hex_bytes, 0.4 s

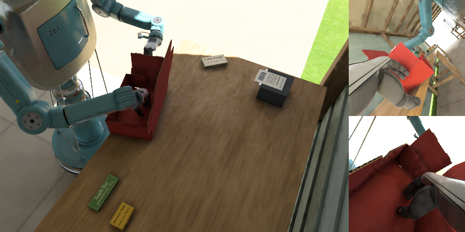R -127 890 671, 11 99 -1, 27 -2 96, 34, tips 15 23 125, 22 75 126, 4 69 125. L -118 868 882, -8 72 -69, 8 70 71, 62, tips 15 -8 124, 21 -86 126, 4 -85 125. Base. Camera 1689, 0 81 58, 100 0 0

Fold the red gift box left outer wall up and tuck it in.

8008008008008008008D68008008007FA7CF80080080080079E74B7F779986486D5A2800800800800800800800800800800800800
